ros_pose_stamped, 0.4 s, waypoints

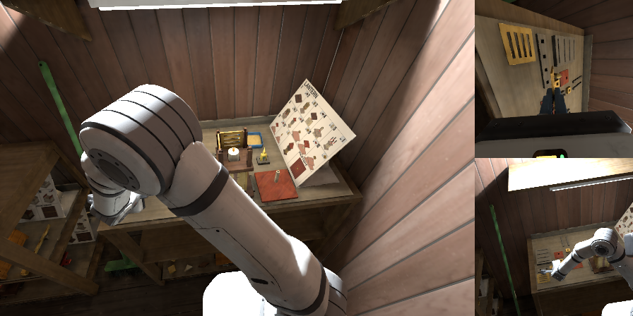R 463 428 129, 76 3 -65, 65 3 76, 3. Head -6 46. Camera 3 142 722, 69 -7 -72, -10 -100 0
pose: {position: {x: 0.4625, y: 0.4279, z: 0.1286}, orientation: {x: 0.629, y: 0.654, z: 0.301, w: 0.292}}
gripper: {position: 0.0035}
head: {pan: -0.097, tilt: 0.809}

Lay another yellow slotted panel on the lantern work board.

pose: {position: {x: 0.4600, y: 0.4275, z: 0.0758}, orientation: {x: 0.618, y: 0.642, z: 0.327, w: 0.314}}
gripper: {position: 0.0046}
head: {pan: -0.097, tilt: 0.808}
